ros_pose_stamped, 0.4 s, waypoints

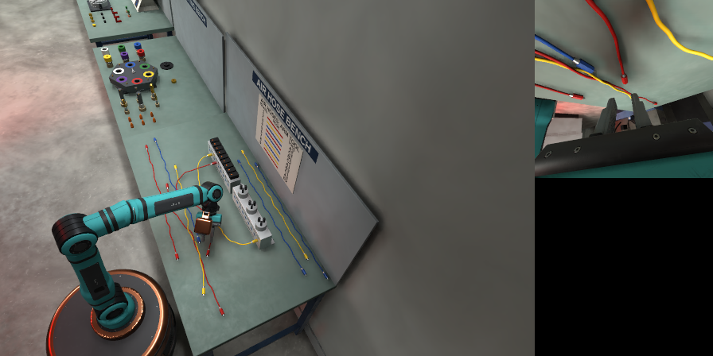R 543 -131 76, -45 -49 -75, 74 -67 0, 26. Base. Camera 204 -811 1450, 45 45 -77, 78 -62 9
pose: {position: {x: 0.5425, y: -0.1310, z: 0.0758}, orientation: {x: 0.856, y: 0.377, z: -0.324, w: 0.143}}
gripper: {position: 0.0263}
base: {forward: 0.0000, left: 0.0000, turn_left: 0.000}

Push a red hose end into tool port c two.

pose: {position: {x: 0.5270, y: -0.1570, z: 0.0578}, orientation: {x: 0.862, y: 0.361, z: -0.329, w: 0.138}}
base: {forward: 0.0002, left: -0.0005, turn_left: 0.000}
